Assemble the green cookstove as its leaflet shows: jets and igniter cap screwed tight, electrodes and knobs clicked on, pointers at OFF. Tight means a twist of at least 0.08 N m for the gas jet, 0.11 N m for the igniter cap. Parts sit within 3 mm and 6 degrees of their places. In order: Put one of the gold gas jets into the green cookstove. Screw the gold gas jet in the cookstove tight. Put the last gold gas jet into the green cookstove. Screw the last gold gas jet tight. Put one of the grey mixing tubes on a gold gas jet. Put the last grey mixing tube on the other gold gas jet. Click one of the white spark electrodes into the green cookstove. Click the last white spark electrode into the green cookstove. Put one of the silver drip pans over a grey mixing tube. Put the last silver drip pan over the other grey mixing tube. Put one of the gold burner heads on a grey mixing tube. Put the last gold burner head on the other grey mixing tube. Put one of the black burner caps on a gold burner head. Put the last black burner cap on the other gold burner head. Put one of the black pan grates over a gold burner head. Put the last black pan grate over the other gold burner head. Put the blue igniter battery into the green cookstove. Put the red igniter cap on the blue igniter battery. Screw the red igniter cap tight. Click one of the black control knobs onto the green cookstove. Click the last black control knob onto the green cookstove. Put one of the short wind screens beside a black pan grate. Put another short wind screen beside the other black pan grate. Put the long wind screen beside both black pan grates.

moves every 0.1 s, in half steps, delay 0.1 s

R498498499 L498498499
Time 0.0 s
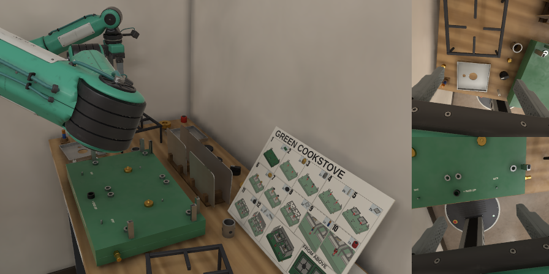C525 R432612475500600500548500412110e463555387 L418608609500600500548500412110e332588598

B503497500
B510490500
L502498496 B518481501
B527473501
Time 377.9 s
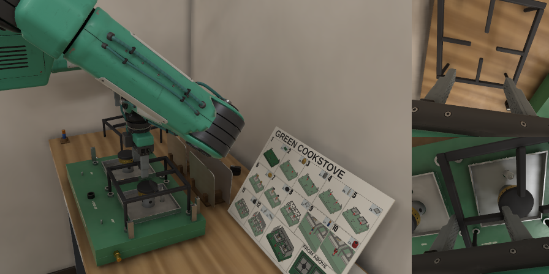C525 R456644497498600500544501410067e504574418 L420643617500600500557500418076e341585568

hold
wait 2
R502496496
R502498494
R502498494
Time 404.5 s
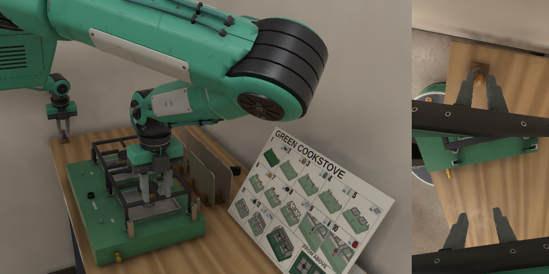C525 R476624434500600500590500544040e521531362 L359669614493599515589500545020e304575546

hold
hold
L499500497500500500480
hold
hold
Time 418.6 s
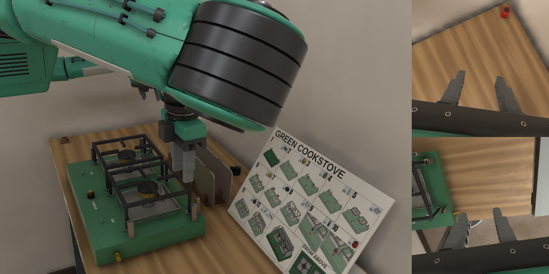C525 R491603422500600500548500412040e506522334 L450631617510587549598500480048e354591569

R496530498e501532503 Le505526509
R498532499e501534503 Le506528511
R498536499e501538503 Le506530511
R498538499e501540503 Le506532511
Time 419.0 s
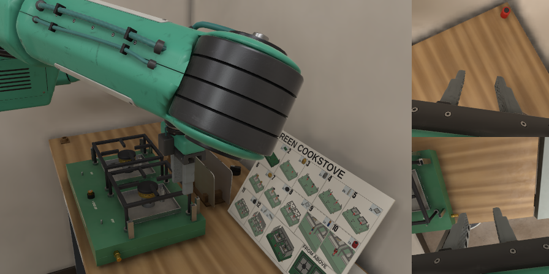C525 R491611422500600500548500412040e506529334 L450631617510587549598500480048e354597571

R498540499e501542503 Le508532512
R498540499e501542503 Le508532512
R498542499e501542503 Le509532510
R498542499e501540503 Le509532510
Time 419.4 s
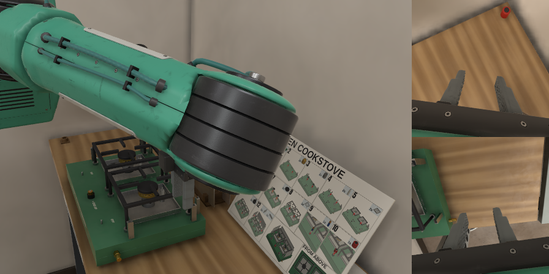C525 R491620422500600500548500412040e506538334 L450631617510587549598500480048e355604573

R498540499e501540503 Le511530511
R498540499e501540503 Le511530511
R498540499e501540503 Le511530511
R498538499e501540503 Le511530511
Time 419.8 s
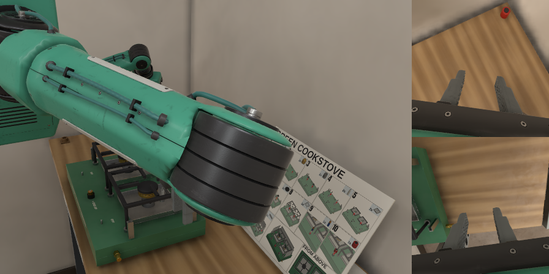C525 R491629422500600500548500412040e506547334 L450630617510587549598500480048e357610575

R498534499e502538501 Le512530512
R496530498e500536500 L498498499e512530512
R496528498e500534500 Le512528512
R498524499e502530501 Le511524509
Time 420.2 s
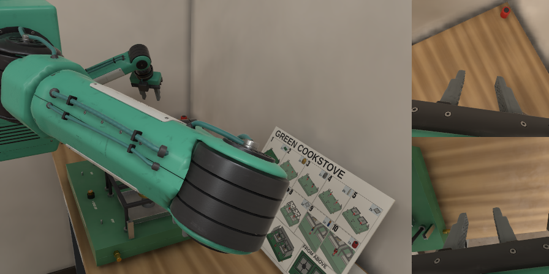C525 R490637422500600500548500412040e506556334 L450631617510587549598500480048e359617578

R499520497e502522501 Le510518507
R499516497e501516503
R498512499e502512501
R498506499e501508503 L498500499
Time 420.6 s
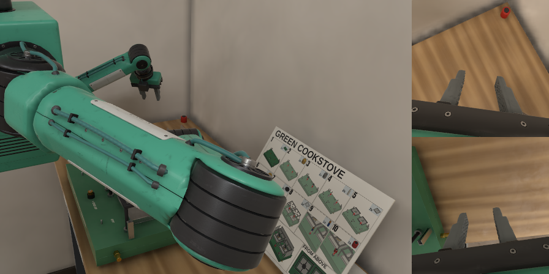C525 R491642422500600500548500412040e506561334 L450631617510587549598500480048e360621580

hold
hold
hold
L506508511502502501500
L514516528503502499500
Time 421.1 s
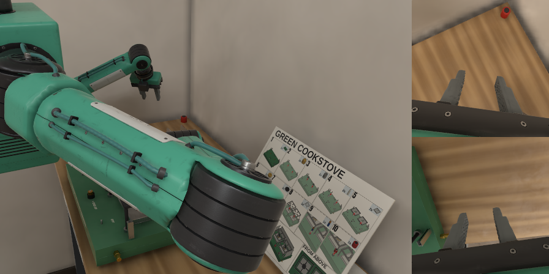C525 R491642422500600500548500412040e506562334 L450631617510587549598500480048e361622580

L522524540503502497500
L526532546505504498500
L530534552507504499500
L533534560507502499500
